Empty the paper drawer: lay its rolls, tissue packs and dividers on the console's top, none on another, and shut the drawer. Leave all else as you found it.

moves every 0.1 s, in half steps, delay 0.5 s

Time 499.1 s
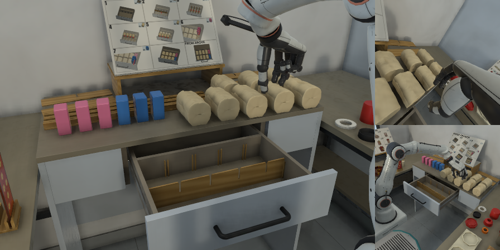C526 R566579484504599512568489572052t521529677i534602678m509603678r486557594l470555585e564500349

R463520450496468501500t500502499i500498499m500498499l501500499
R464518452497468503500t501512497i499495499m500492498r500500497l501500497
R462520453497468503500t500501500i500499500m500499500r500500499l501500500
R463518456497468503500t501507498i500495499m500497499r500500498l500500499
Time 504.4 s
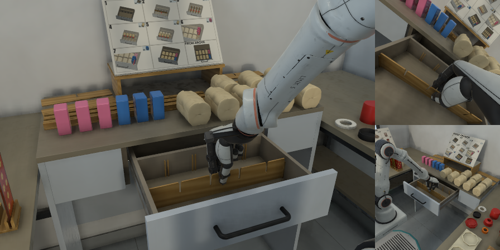C526 R525630436501600501465500594000t521555677i534576679m509577678r486557594l470556584e565495334

R502472499r500501496l500501497
R502468499
R502468499r500501496l500501497
R502470499
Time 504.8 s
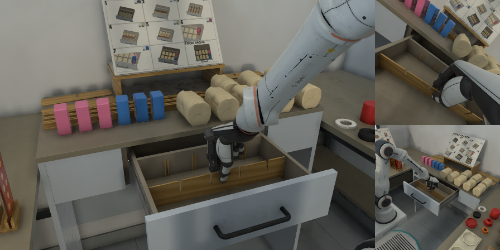C526 R525628436500600500466500594000t521557676i534576679m509576677r486557588l470556579e565495333

R502470499
R500464500r499502499l500501499
R501456502
R500452500
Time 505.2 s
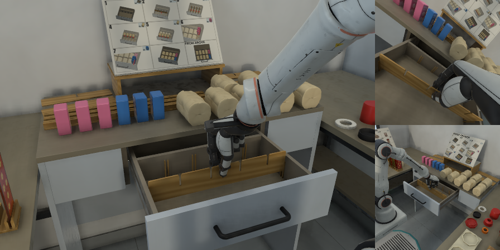C526 R525623436500600500466500594000t521556676i533576679m509576677r486558583l470558575e566494329

R499454498
R497454497
R491454495
R489454494
